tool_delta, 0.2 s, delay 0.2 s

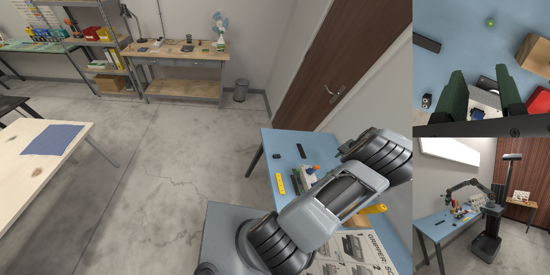R 693 601 358, 19 97 11, 47 1 -88, 36. Base. Camera 1617, 0 77 63, 100 0 0

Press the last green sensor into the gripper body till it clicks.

R523525561500501500500 B500500500
